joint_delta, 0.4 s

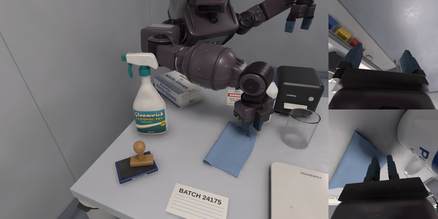R joints 132 63 -82 64 -76 84 -147, 910 -235 30, -4 16 -99, 6 99 16, 21. L joints 82 119 -11 133 -58 92 -126, 552 316 195, 0 0 -100, 0 100 0, 94. Torso joints 21. Camera 1266 -631 422, -80 26 -55, 35 93 -7

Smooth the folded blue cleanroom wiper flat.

R480486517484520483469500
